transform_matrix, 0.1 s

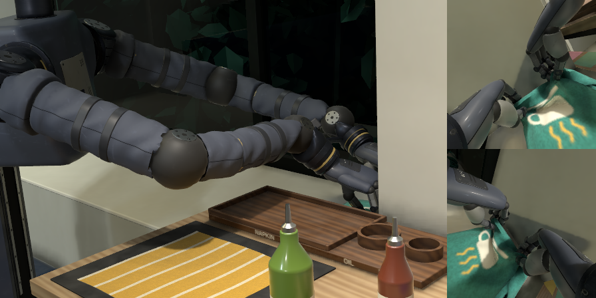R 672 8 112, 13 11 -98, 99 -10 12, 0, tips 16 44 122, 21 60 125, 4 58 125, -13 54 122, -28 56 109. L 728 101 105, 27 -26 -93, -67 64 -38, 2, tips 15 -44 121, 17 -61 126, 4 -60 125, -13 -52 122, -28 -54 109. Base. Camera 645 -1367 652, -17 95 -27, 98 16 -7
right matrix: 0.082 0.988 0.134 0.672 0.989 -0.097 0.115 0.008 0.127 0.123 -0.984 0.112; gripper: 0.000; thumb: 0.016 0.044 0.122; index: 0.021 0.060 0.125; middle: 0.004 0.058 0.125; ring: -0.013 0.054 0.122; little: -0.028 0.056 0.109
left matrix: -0.694 -0.666 0.273 0.728 -0.720 0.644 -0.260 0.101 -0.003 -0.377 -0.926 0.105; gripper: 0.002; thumb: 0.015 -0.044 0.121; index: 0.017 -0.061 0.126; middle: 0.004 -0.060 0.125; ring: -0.013 -0.052 0.122; little: -0.028 -0.054 0.109
base: 0.000 0.000 0.000

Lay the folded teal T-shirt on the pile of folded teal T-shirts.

right matrix: 0.086 0.987 0.136 0.675 0.989 -0.101 0.110 0.006 0.123 0.125 -0.985 0.110; thumb: 0.019 0.069 0.108; index: 0.020 0.041 0.118; middle: 0.004 0.049 0.121; ring: -0.013 0.053 0.122
left matrix: -0.694 -0.666 0.273 0.731 -0.720 0.643 -0.261 0.099 -0.002 -0.378 -0.926 0.103; gripper: 0.000; thumb: 0.020 -0.068 0.108; index: 0.019 -0.039 0.117; middle: 0.004 -0.050 0.121; little: -0.028 -0.055 0.109
